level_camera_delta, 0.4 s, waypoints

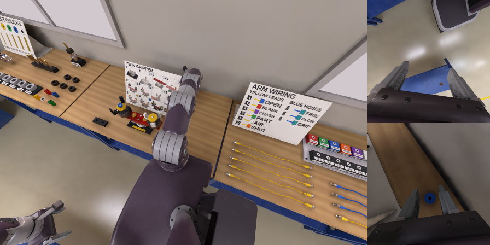R -9 777 769, -43 80 41, 69 -1 73, 44. L -497 679 -88, 0 100 0, 60 0 -80, 89. Base. Head -69 61. Camera 826, 0 87 49, 100 0 0

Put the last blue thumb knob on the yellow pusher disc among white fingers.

R502506496500500500500 L500500500500499500500 B500500500
